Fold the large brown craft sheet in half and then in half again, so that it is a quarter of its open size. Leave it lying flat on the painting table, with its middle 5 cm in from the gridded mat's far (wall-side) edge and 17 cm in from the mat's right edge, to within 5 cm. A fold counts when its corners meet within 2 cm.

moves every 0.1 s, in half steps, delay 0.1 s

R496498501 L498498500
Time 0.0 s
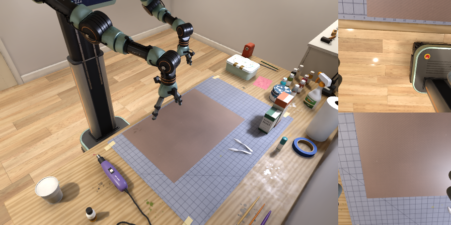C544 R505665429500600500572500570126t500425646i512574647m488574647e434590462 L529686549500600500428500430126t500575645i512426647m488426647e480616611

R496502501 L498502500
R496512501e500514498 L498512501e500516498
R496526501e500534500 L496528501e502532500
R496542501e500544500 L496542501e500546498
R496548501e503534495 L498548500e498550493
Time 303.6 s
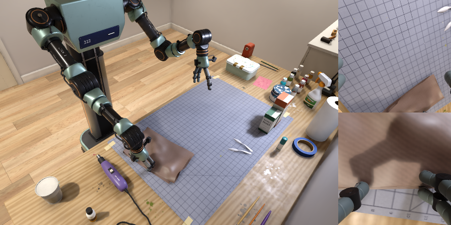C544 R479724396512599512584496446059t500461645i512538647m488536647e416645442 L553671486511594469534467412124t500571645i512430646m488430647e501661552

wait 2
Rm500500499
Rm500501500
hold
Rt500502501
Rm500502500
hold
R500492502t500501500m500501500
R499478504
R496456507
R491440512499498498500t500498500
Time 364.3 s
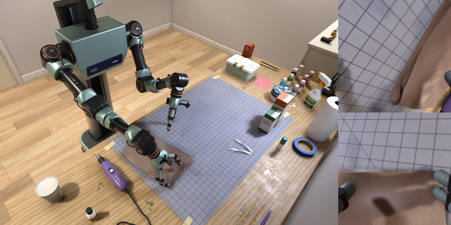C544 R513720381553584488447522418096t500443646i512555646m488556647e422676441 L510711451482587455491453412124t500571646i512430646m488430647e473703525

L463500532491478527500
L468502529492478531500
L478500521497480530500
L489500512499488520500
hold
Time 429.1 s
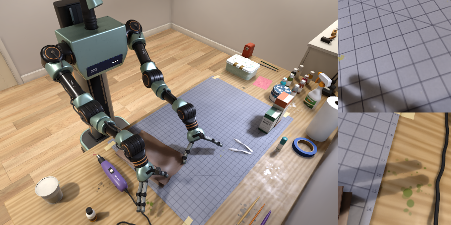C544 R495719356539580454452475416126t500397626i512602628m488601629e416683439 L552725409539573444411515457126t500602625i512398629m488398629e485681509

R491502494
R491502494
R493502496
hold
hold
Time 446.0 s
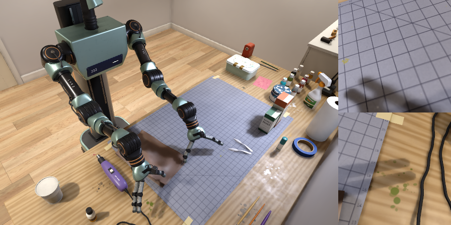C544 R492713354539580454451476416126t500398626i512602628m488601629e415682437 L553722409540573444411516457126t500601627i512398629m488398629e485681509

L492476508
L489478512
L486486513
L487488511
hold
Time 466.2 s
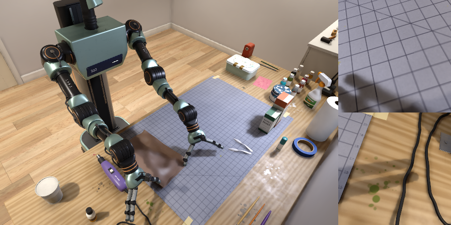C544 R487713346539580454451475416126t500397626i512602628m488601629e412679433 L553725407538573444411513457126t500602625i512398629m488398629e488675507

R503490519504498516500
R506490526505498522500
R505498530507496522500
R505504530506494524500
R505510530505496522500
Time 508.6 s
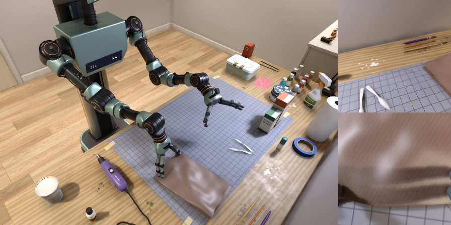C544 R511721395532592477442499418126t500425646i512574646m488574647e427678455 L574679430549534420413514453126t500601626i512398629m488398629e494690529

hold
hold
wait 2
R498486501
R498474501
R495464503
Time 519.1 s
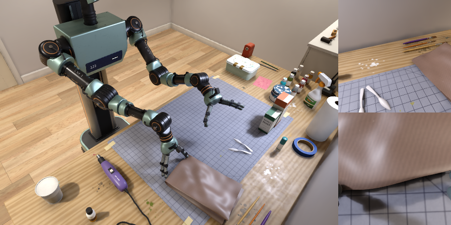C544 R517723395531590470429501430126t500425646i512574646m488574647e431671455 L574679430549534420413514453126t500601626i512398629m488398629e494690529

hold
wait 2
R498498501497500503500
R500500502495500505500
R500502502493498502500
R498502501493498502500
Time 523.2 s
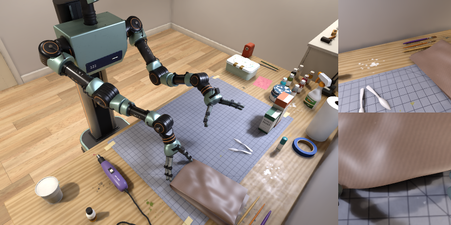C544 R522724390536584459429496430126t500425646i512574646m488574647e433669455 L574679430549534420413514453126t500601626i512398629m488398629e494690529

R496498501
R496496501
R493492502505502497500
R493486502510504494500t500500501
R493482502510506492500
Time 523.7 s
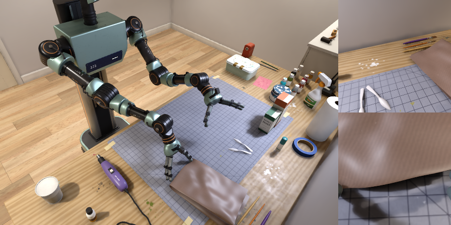C544 R522723391536584460428498430126t500426646i512574646m488574647e432669455 L574679430549534420413514453126t500601626i512398629m488398629e494690529

R490472506509506496500t500499500
R485464511505504503500
R482460514502498509500
R479466519501494515500
R479476518501494515500
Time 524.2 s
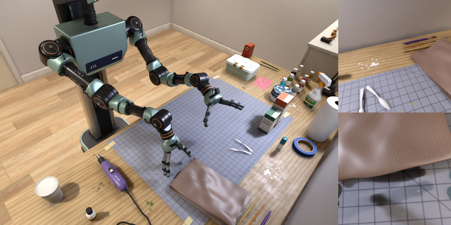C544 R519716393534587464427501432126t500425646i512574646m488574647e432671456 L574679430549534420413514453126t500601626i512398629m488398629e494690529

R487486511
hold
R498498501500500502500
hold
hold
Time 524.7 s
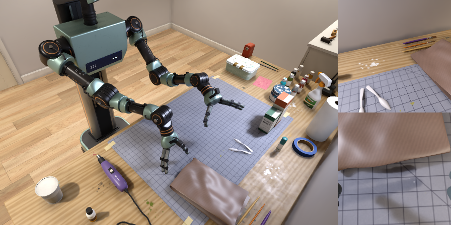C544 R517714394530589465428496430126t500425646i512574646m488574647e432671457 L574679430549534420413514453126t500601626i512398629m488398629e494690529

R468468494
R441440488
R430428485
R430428485
R428426482500500500500
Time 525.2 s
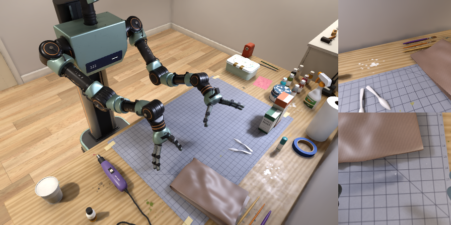C544 R506702392530589465429496430126t500425646i512574646m488574647e429677458 L574678430549534420413514453126t500601626i512398629m488398629e494690529

R432428483
R432426485
R435432486
R457456491
hold
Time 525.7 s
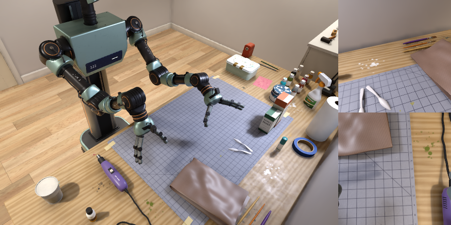C544 R490684388530588465428497430126t500425646i512574646m488574647e424679453 L574679430549534420413514453126t500601626i512398629m488398629e494690529

R498496500
hold
hold
hold
hold
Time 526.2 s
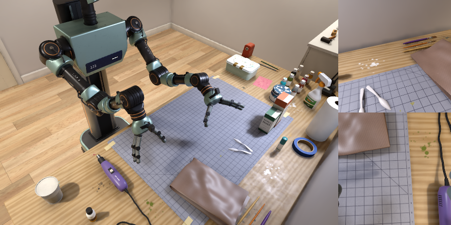C544 R489683388530589465428496430126t500425646i512574646m488574647e424679451 L574679430549534420413514453126t500601626i512398629m488398629e494690529

hold
hold
R498498501
hold
hold
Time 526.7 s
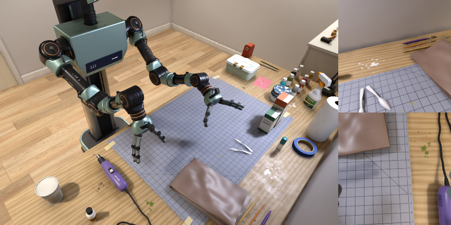C544 R489683388530589465428496430126t500425646i512574646m488574647e424679451 L574679430549534420413514453126t500601626i512398629m488398629e494690529

done
